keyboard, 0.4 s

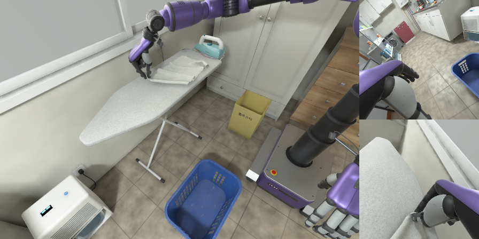R -227 659 981, 18 98 2, -98 18 -11, 0, tips 26 72 219, 28 95 221, 11 79 110, -17 75 98, -39 73 89. L 586 800 215, 0 100 0, 62 0 78, 168, tips 26 18 216, 37 -182 218, 7 -183 219, -22 -184 213, -49 -181 180. Camera 1591, -1 75 66, 100 1 0

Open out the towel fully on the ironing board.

R> a41 f8 s40 e2 j3
